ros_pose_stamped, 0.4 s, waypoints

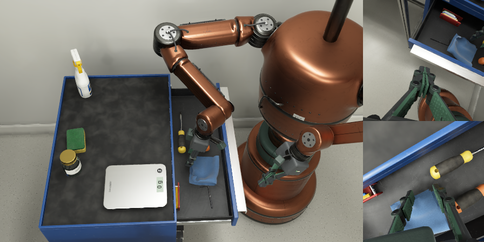R 555 -182 44, 11 -18 -98, -85 -52 0, 49. L 516 116 163, 36 -25 -90, -57 -82 0, 0. Camera 1183 295 1369, -45 -38 -81, -67 74 2
right_pose: {position: {x: 0.5554, y: -0.1818, z: 0.0437}, orientation: {x: 0.868, y: -0.485, z: 0.093, w: 0.049}}
right_gripper: {position: 0.0492}
left_pose: {position: {x: 0.5157, y: 0.1161, z: 0.1630}, orientation: {x: 0.931, y: -0.289, z: 0.213, w: 0.067}}
left_gripper: {position: 0.0000}

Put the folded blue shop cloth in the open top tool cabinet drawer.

right_pose: {position: {x: 0.5760, y: -0.1772, z: 0.0510}, orientation: {x: 0.908, y: -0.410, z: 0.081, w: 0.036}}
right_gripper: {position: 0.0741}
left_pose: {position: {x: 0.5154, y: 0.1154, z: 0.1632}, orientation: {x: 0.931, y: -0.289, z: 0.214, w: 0.067}}
